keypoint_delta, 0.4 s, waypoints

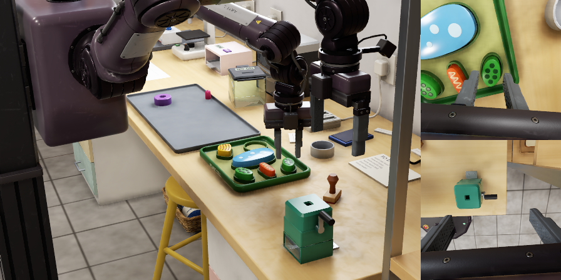R 198 450 1050, 0 100 0, 42 0 -91, 110. L 158 658 1448, 0 100 1, 100 0 3, 35. Base. Camera 713, -2 39 92, 100 4 0

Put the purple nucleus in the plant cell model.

R500500500500500500500500500 L415484634538499508462500488 B500500500
